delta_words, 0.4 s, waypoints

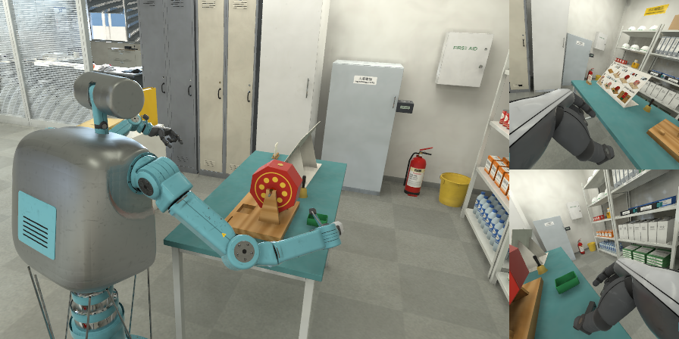R 272 675 1118, -34 57 75, 91 0 42, 44, tips 15 7 125, 15 87 126, 6 44 75. L -367 547 1667, 70 57 -43, -52 -1 -86, 41, tips 15 -8 125, 15 -85 126, 6 -44 74. Base. Camera 756, 2 37 93, 100 -4 0

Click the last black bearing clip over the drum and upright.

R down 39 near 15 cw 1 open 1t500500500i500500500m500499500 L right 0t500500500i500499500m500500499 B500500500
